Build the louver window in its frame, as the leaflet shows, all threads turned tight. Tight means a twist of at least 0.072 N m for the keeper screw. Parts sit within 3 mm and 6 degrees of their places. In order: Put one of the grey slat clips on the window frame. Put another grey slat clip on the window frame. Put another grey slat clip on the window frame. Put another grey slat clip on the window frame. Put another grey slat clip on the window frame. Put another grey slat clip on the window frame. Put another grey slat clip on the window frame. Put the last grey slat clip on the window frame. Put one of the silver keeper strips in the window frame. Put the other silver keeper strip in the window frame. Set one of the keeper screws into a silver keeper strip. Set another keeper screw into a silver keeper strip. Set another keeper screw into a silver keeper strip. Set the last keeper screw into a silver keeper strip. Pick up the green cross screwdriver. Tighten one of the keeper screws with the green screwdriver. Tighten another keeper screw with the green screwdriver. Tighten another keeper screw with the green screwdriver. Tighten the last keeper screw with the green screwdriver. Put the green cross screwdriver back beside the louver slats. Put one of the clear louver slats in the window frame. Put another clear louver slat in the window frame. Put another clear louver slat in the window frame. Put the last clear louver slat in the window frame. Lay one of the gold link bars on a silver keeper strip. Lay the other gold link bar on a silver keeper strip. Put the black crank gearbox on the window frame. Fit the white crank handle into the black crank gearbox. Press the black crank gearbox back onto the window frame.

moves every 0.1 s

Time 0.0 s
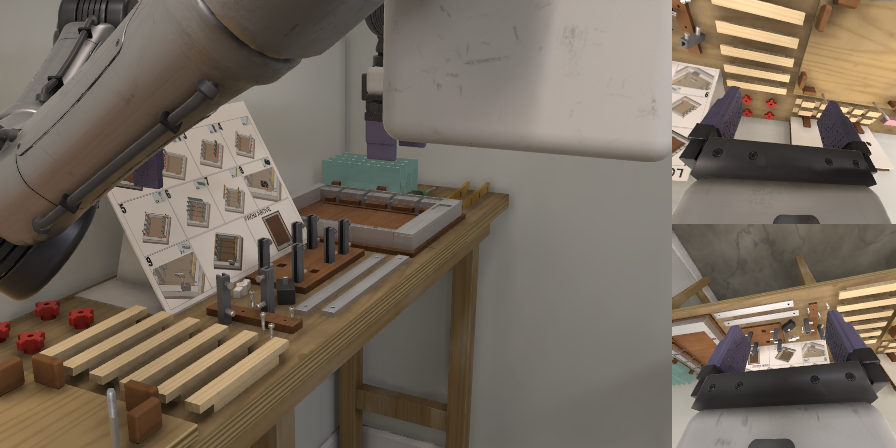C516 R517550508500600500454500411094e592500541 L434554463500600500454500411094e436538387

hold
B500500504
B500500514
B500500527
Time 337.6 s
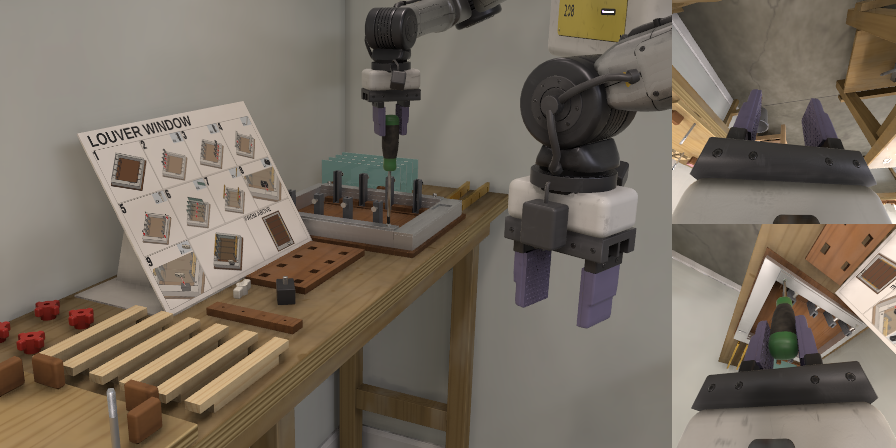C516 R521559596500600500403500476029e566501664 L546567410500600499566500425052e603485363

R499499500
R500498500500499500500
R501497500
hold
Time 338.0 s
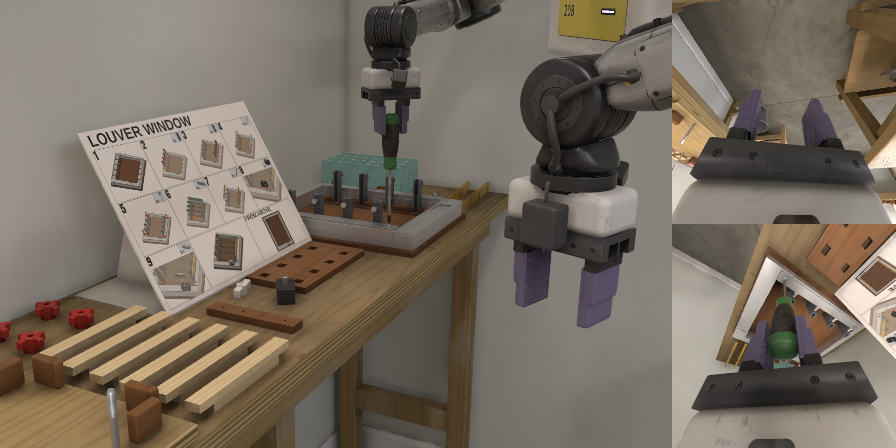C516 R521558596501600500403501474029e566501664 L546567410500600499566500425052e603485363

hold
hold
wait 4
R500499500500490500500
R500499500500472500500
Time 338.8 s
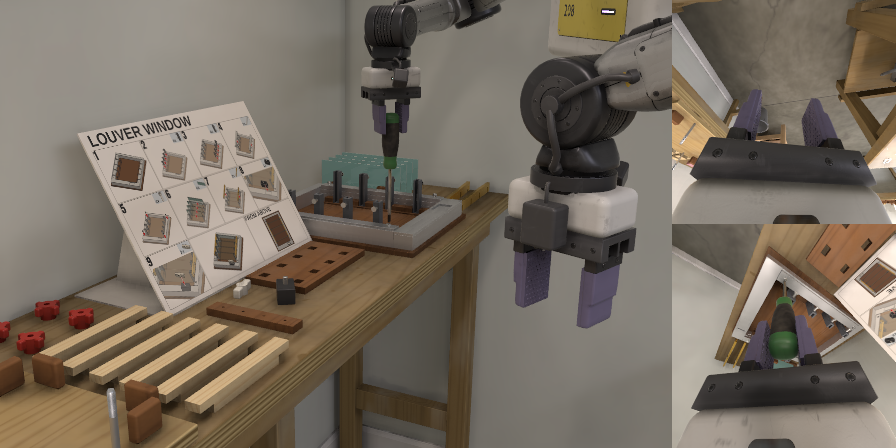C516 R521558596501600500405501469029e566501664 L546567410500600499566500425052e603485363

R500500500500459500500
R500500500500454500500
R500500500500454500500
R500500500500454500500
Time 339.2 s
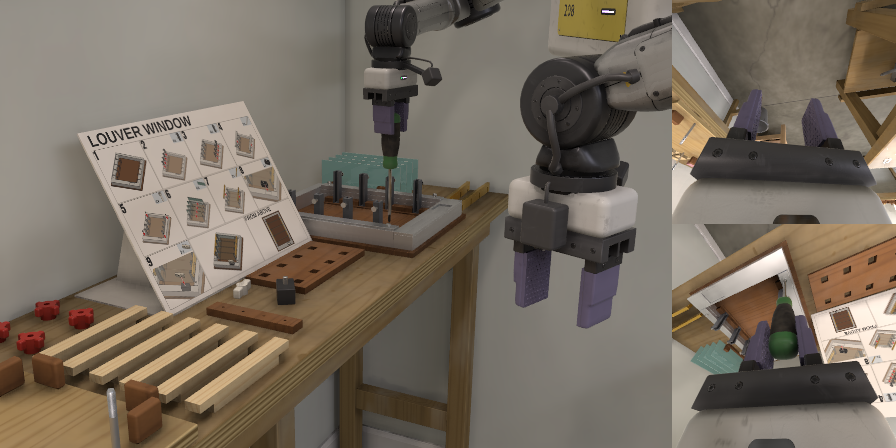C516 R521558596501600500436501423029e565500664 L546567410500600499566500425052e603485363

R499500500500454500500
R499499500500454500500
R500500500500454500500
R500500500500454500500
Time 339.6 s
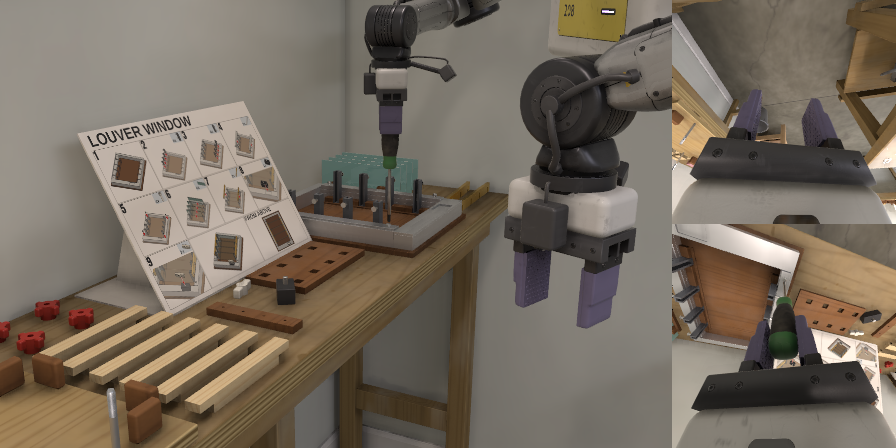C516 R521558596501600501507501400029e565500664 L546567410500600499566500425052e603485363

R500500500500454500500
R500499500500454500500
R500499499500454500500
R500500499500454500500
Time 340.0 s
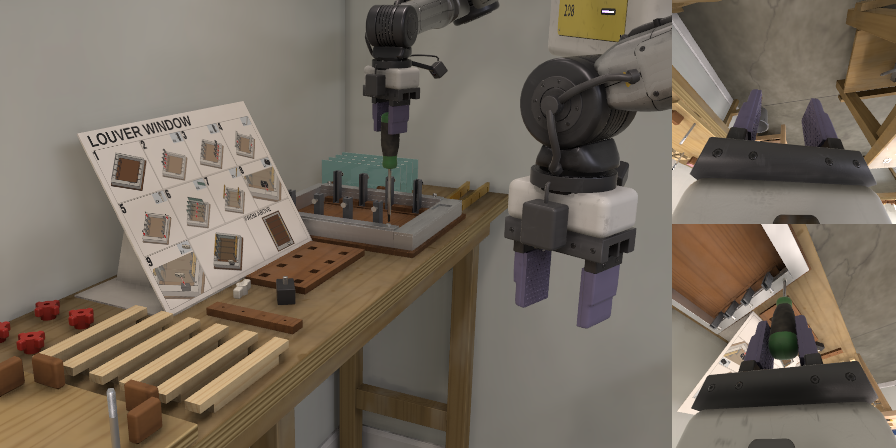C516 R521558596500600501568501427029e564499664 L546567410500600499566500425052e603485363

R500500499500454500500
R500500500500454500500
R500499500500454500500
R500500502499454500500
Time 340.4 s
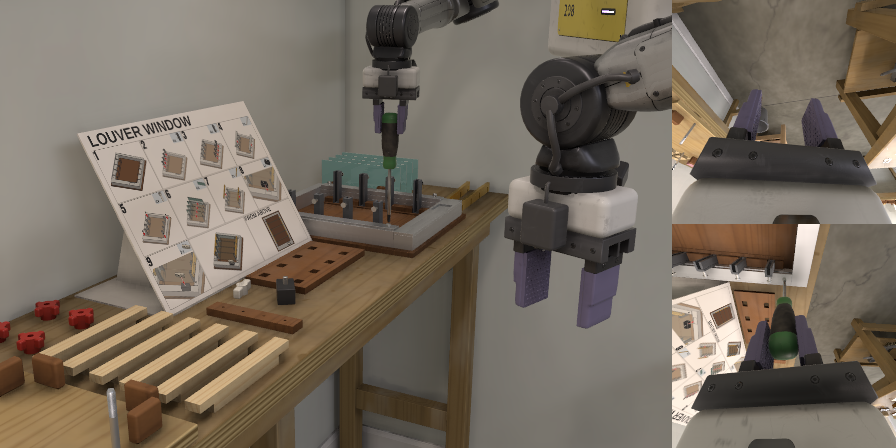C516 R521558596500600501599501486029e564499664 L546567410500600499566500425052e603485363

R500500502499454500500
R500500501500454500500
R499500499500454500500
R499500499500454500500
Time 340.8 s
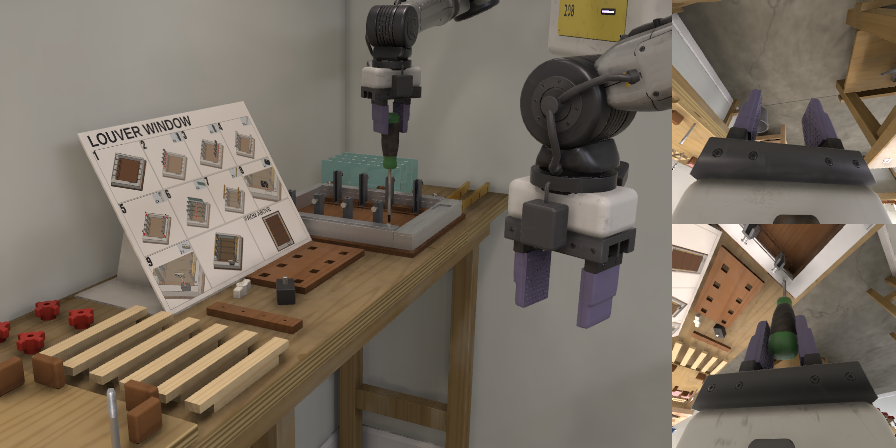C516 R520558596500600500586500552029e565497664 L546567410500600499566500425052e603485363

R501499500500454501500
R502499500500454501500
R500500500500454500500
R500500500500454500500
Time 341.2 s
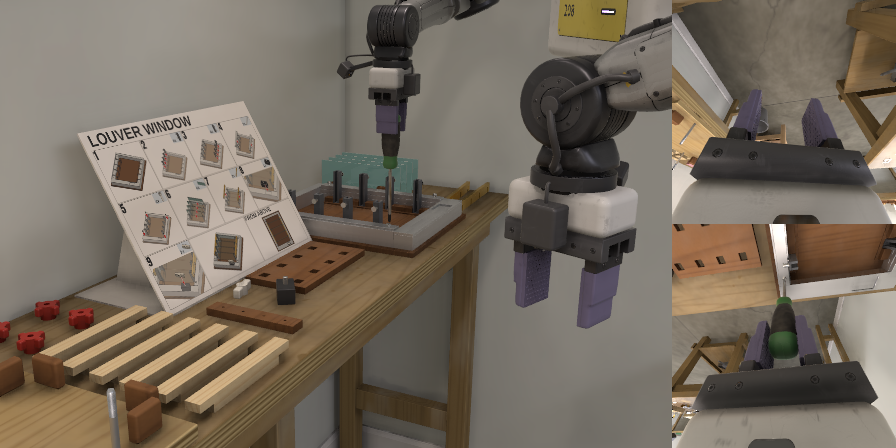C516 R521558596500600499534501594029e565496664 L546567410500600499566500425052e603485363

R500500499500454500500
R500499500500454500500
R500500500500464500500
R500500500500482500500
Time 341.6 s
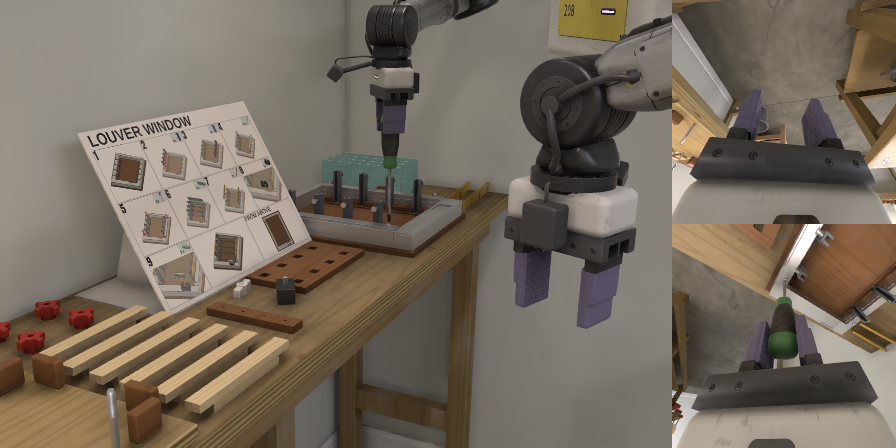C516 R521558596500600499472501596029e564496664 L546567410500600499566500425052e603485363

hold
hold
R500499500500500500500
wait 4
R499500501
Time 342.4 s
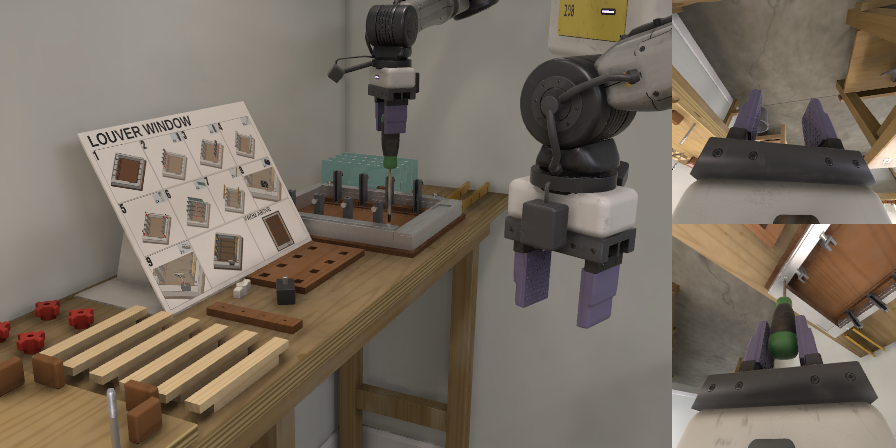C516 R521558596500600499468501595029e564496664 L546567410500600499566500425052e603485363

hold
hold
R500500501
hold
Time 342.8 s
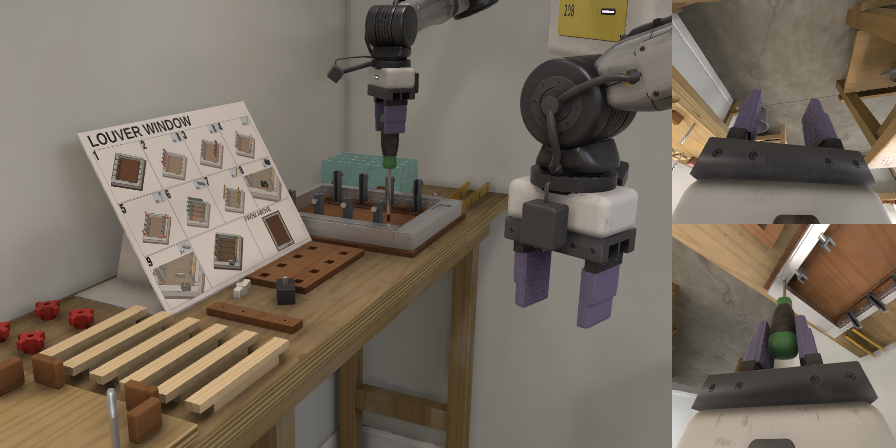C516 R520558597500600499468501595029e564496664 L546567410500600499566500425052e603485363

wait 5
R500500499
hold
R499500499
hold
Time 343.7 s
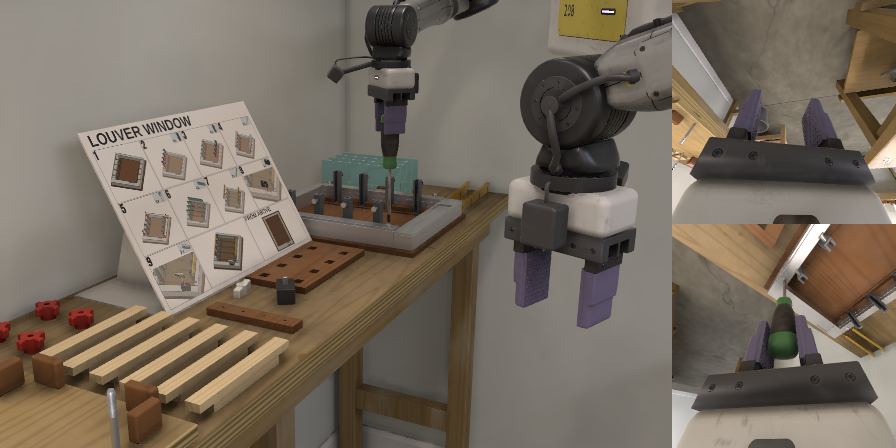C516 R520558596500600499468501595029e564497664 L546567410500600499566500425052e603485363

hold
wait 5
R500501500
R500502501
R500502501
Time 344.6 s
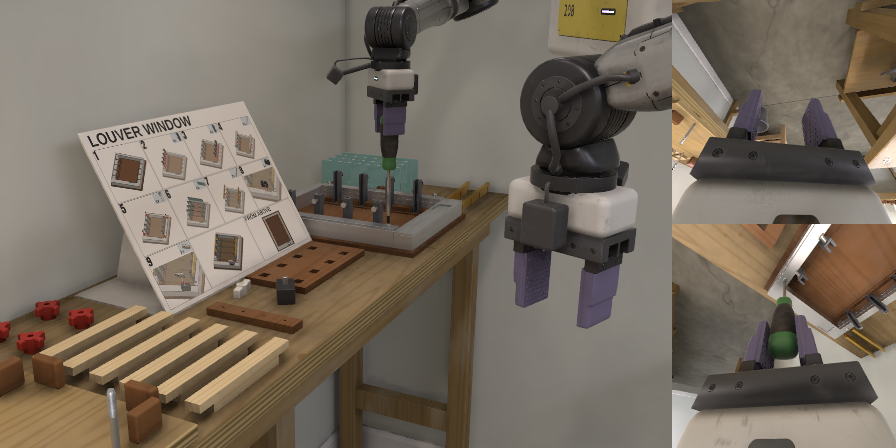C516 R520559596500600499468501595029e564497664 L546567410500600499566500425052e603485363

R500502500
R500502500
R501502500
R501502500
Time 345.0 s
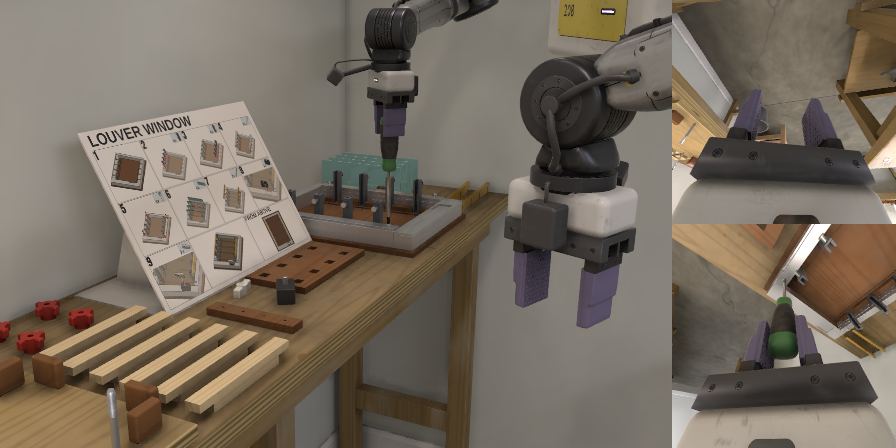C516 R520559597500600499468501595029e564497664 L546567410500600499566500425052e603485363

hold
hold
hold
hold
R500502499
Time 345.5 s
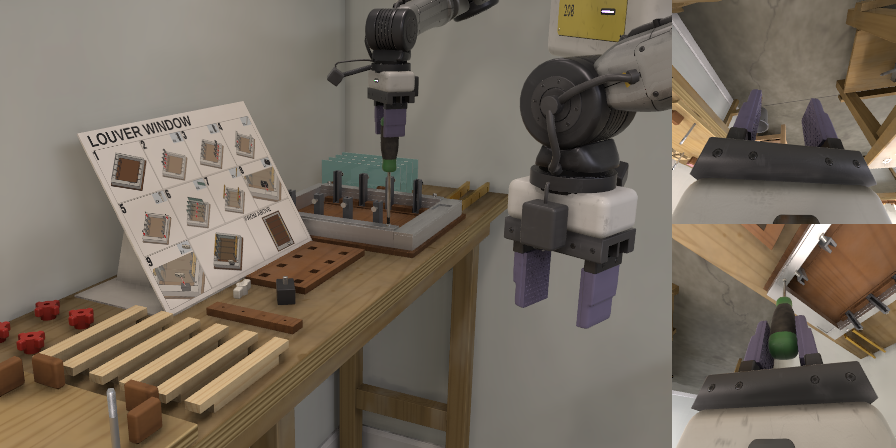C516 R520560597500600499468501595029e564497664 L546567410500600499566500425052e603485363

R500503499
hold
hold
R500503499500506500500
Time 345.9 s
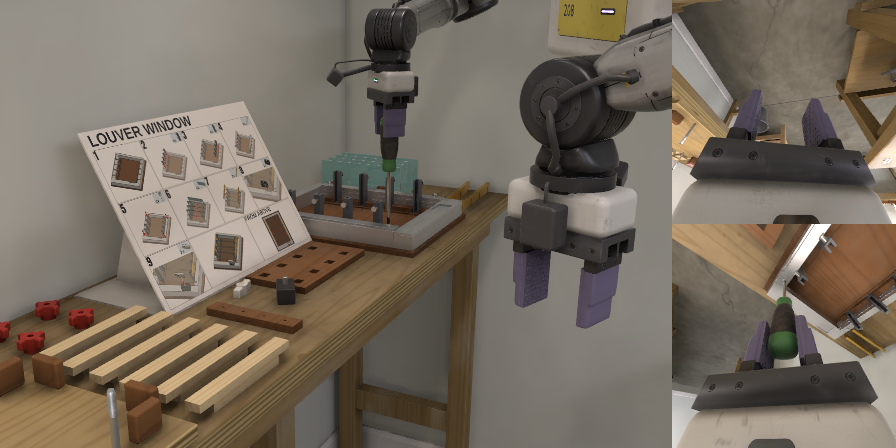C516 R520560596500600499468501595029e564498664 L546567410500600499566500425052e603485363

R500503499500518500500
R500503499500527500500
R500503501499529500500
R500503501499529500500
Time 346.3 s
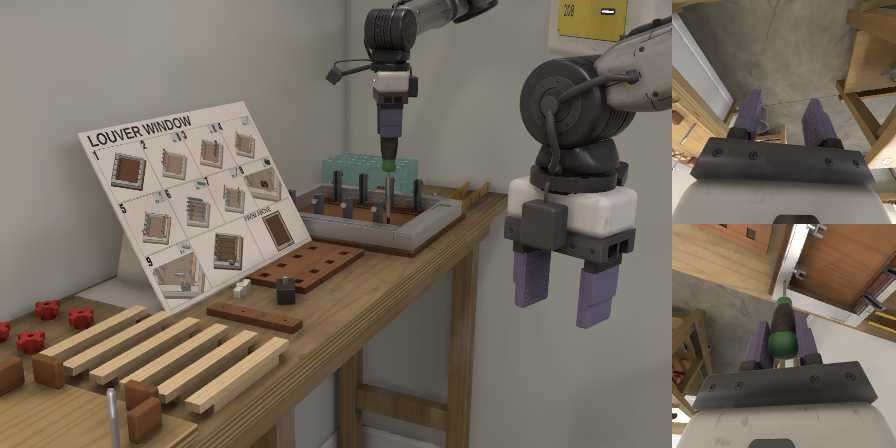C516 R520560597500600499500501600029e564498664 L546567410500600499566500425052e603485363

R500503500500530500500
R500503498501530500500
R501503500500530500500
R502503499500530501500
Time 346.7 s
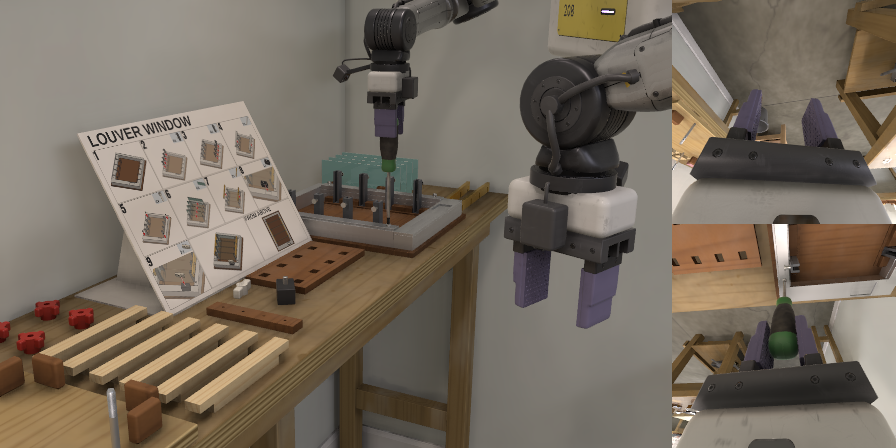C516 R520560596500600500537500593029e564498664 L546567410500600499566500425052e603485363

R500503499500530500500
R500503499500530500500
R500503501499530500500
R500503499500530500500
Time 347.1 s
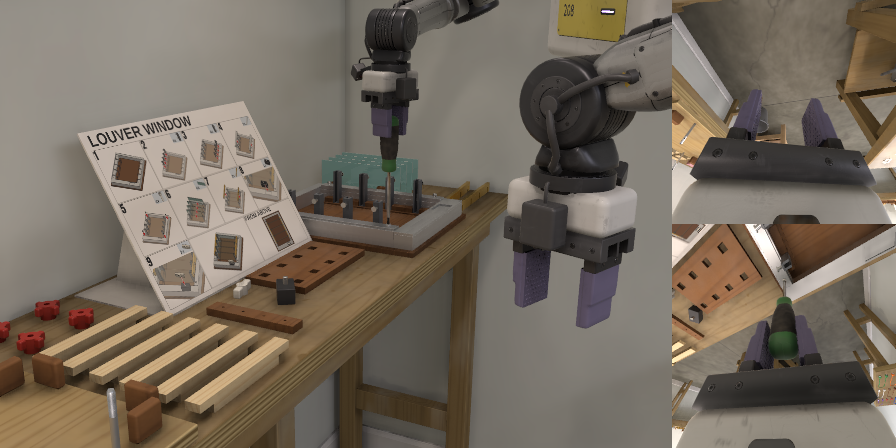C516 R520560597500600500577501564029e565498664 L546567410500600499566500425052e603485363

R500503499500530500500
R500503499500529500500
R502503501499529501500
R500503499500530500500
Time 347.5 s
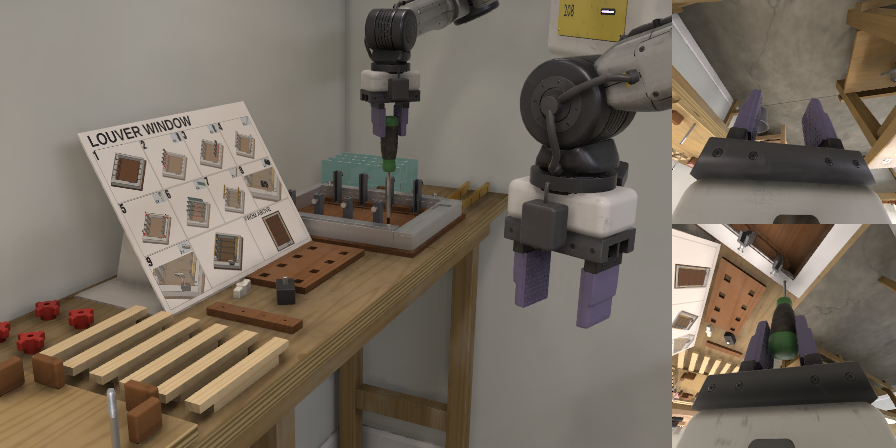C516 R520560597499600500596501526029e565498664 L546567410500600499566500425052e603485363

R500503499500530500500
R500503499500530500500
R502504499500530501500
R500503499500530500500
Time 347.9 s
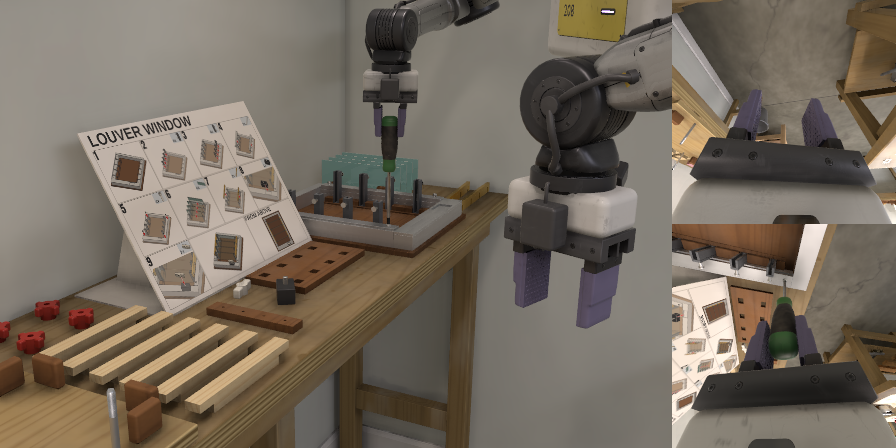C516 R520560596499600501599501483029e565500664 L546567410500600499566500425052e603485363

R500503499500530500500
R500503501499530500500
R500503501499529500500
R500503499500529500500
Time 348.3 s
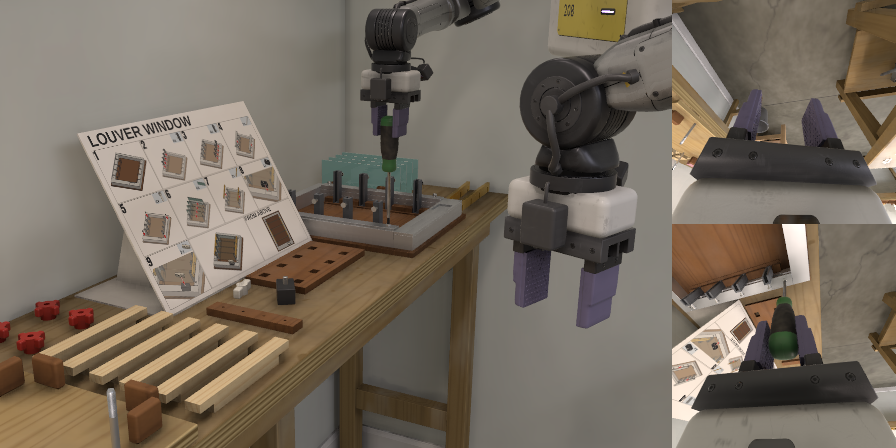C516 R520560597500600500582500443029e565500664 L546567410500600500566500425052e603485363

R500504498501530500500
R500503500500530500500
R500503501499530500500
R502503499500530501500
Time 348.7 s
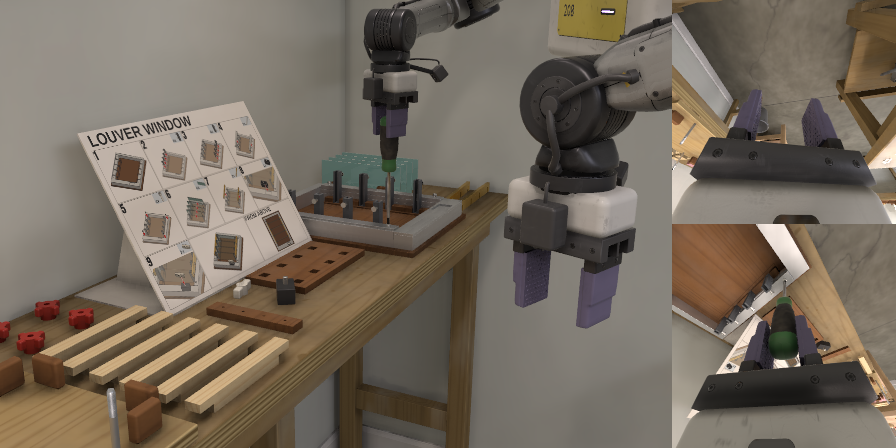C516 R520560597501600500551500414029e565501663 L546567410500600499566500425052e603485363

R502503498501530501500
R501503500500530500500
R501503501499530500500
R500503499500530500500
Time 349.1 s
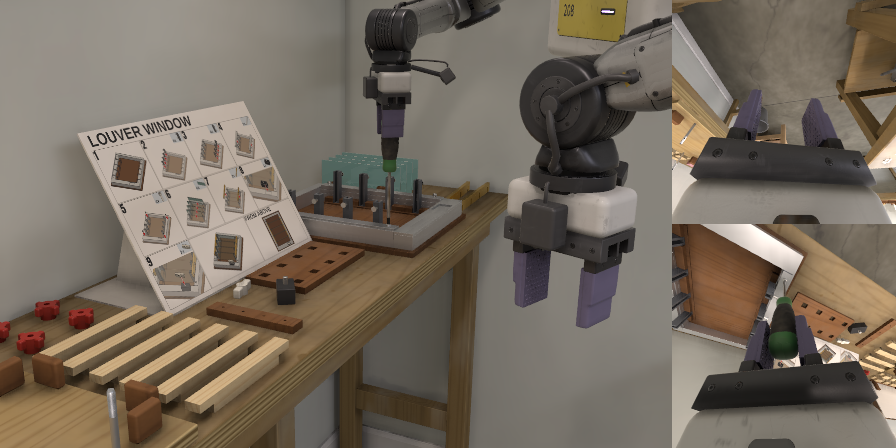C516 R521560597500600500510500400029e565501663 L546567410500600500566500425052e603485363

R501503499500530500500
R499504500500529499500
R500503499500529500500
R501503499500530500500
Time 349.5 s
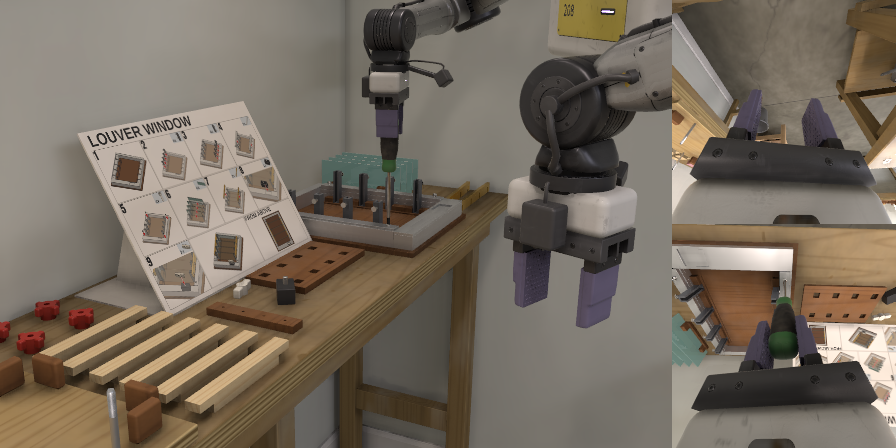C516 R520560596501600501467501406029e565503663 L546567410500600499566500425052e603485363

R500503500500530500500
R501503501499530500500
R501503499500530500500
R501504499500530500500
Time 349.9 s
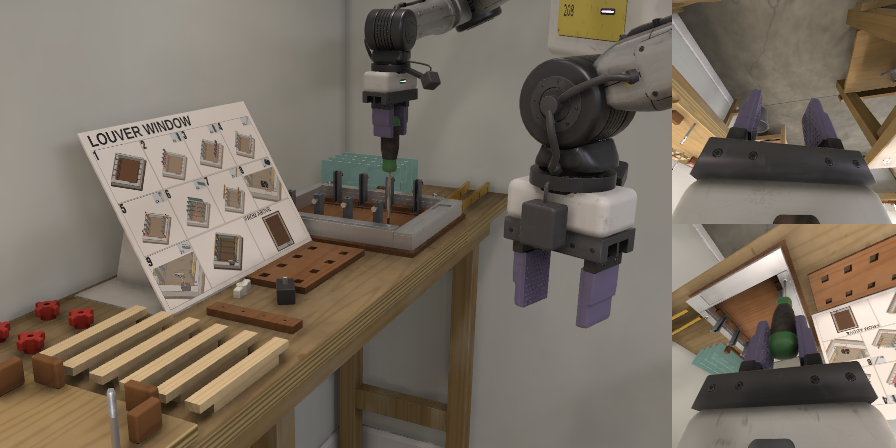C516 R520560596501600500430500428029e566503663 L546567410500600499566500425052e603485363

R501503499500530500500
R500503499500530500500
R501503499500530500500
R501501499500522500500
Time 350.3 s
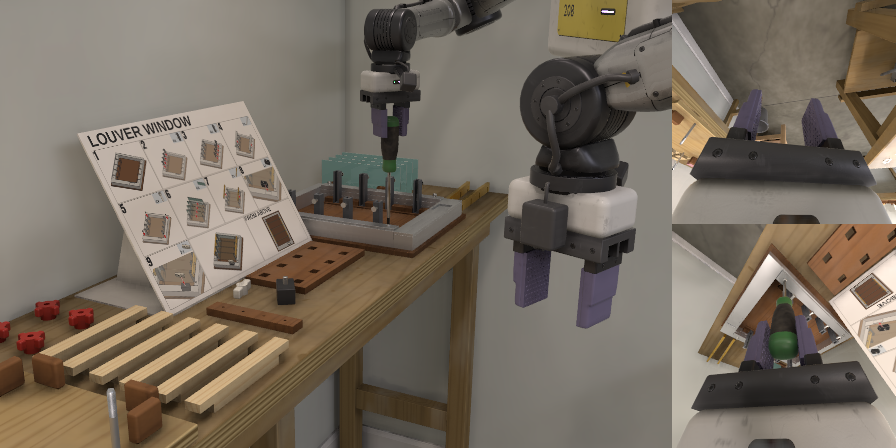C516 R520560596501600500409501460029e566504663 L546567410500600499566500425052e603485363

R501499501499509500500
R499498501499499499500
R499498500500496499500
R500499500500496500500
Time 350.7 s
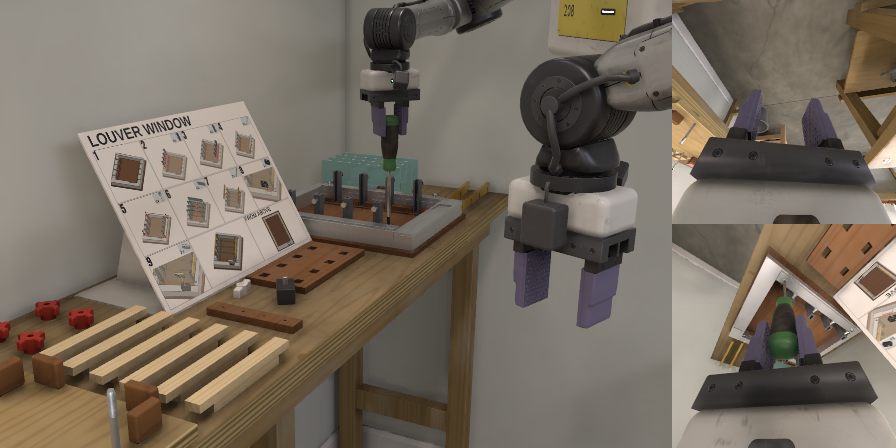C516 R520559596501600500405501469029e566504663 L546567410500600499566500425052e603485363

R501499500
R500497501
R500497500
R500498500
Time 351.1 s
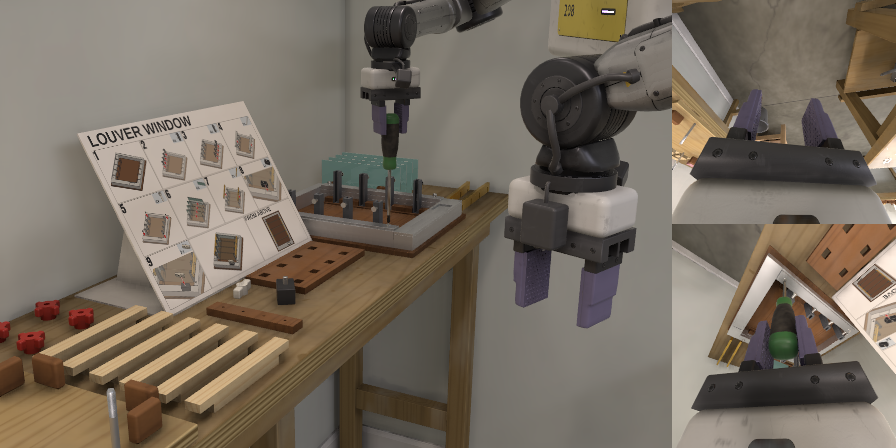C516 R520559597501600499405501468029e566502663 L546567410500600499566500425052e603485363

hold
hold
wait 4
R500500500500490500500
R500500500500473500500
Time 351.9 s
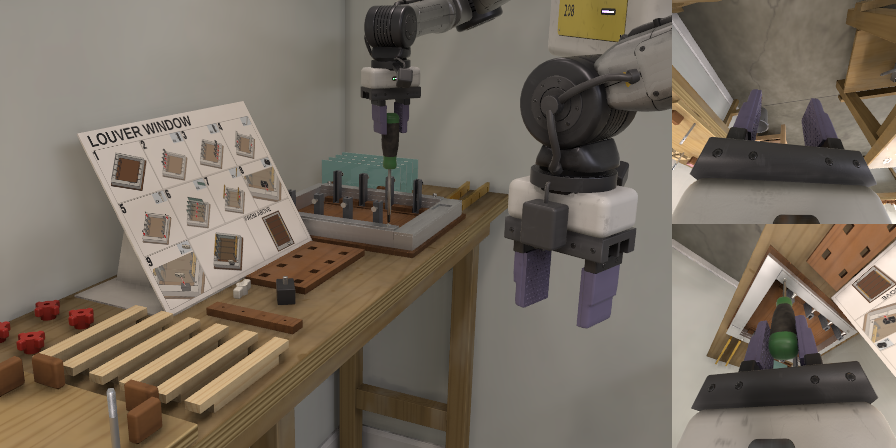C516 R521558597501600499407501462029e566502663 L546567410500600499566500425052e603485363

R499500500500461500500
R499500500500458500500
R500500500500458500500
R500500500500457500500
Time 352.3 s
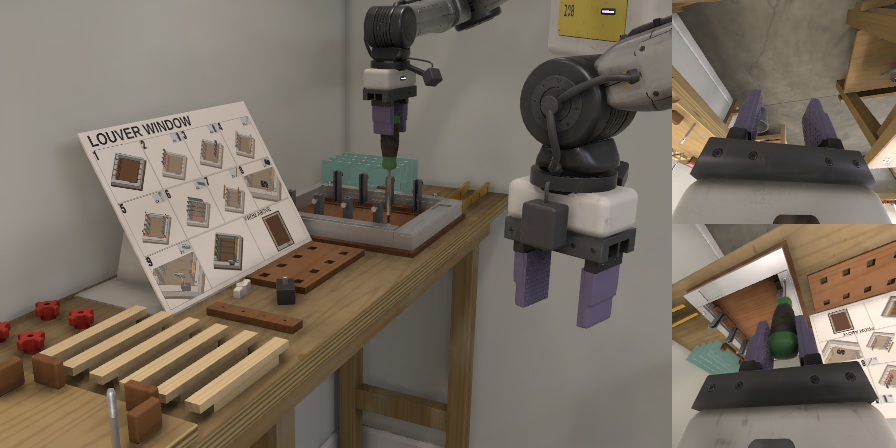C516 R520559596501600500444501417029e566502663 L546567410500600499566500425052e603485363

R500499500500456500500
R500499500500457500500
R500500500500457500500
R499500500500457500500
